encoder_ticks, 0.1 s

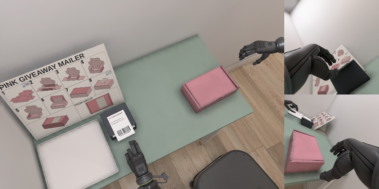R joints 66 68 -87 109 105 -19 -25, 507 -180 933, 16 36 -92, 65 66 37, 61, tips 13 2 104, 18 76 106, 3 76 106, -11 77 102, -23 75 92. L joints -13 33 11 81 -7 37 42, 501 426 866, 91 -15 -39, -39 8 -92, 16, tips 13 -26 103, 19 -54 105, 5 -55 104, -8 -34 55, -18 -33 49. Torso joints 733. Base. Camera 334 494 1738, 34 -23 -91, -57 -82 0
2804,2825,1062,3291,3240,1835,1767,61,13,2,104,18,76,106,3,76,106,-11,77,102,-23,75,92,1902,2428,2178,2967,1971,2473,2528,16,13,-26,103,19,-54,105,5,-55,104,-8,-34,55,-18,-33,49,733,0,0,2048

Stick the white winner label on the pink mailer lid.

2803,2826,1062,3293,3240,1835,1767,61,13,2,104,18,76,106,3,76,106,-11,76,103,-24,78,90,1938,2394,2186,2917,1974,2498,2500,24,13,-21,104,20,-57,105,5,-58,105,-8,-34,55,-18,-33,50,733,0,0,2048
